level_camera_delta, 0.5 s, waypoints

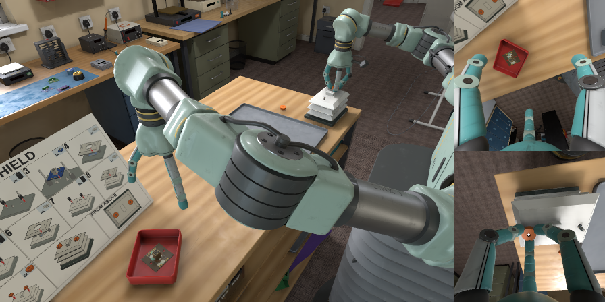R 399 551 1066, 0 100 0, -97 0 -26, 19, tips 0 -18 146, 15 9 146, -15 9 146. L -144 435 460, 0 100 0, 54 0 84, 142, tips 0 82 147, 71 -41 147, -71 -41 147. Base. Camera 655, -3 62 78, 100 5 0

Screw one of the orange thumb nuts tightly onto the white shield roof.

R501500500500598500486t500509496i488494494m512490493 L500500500500500500500 B500500500
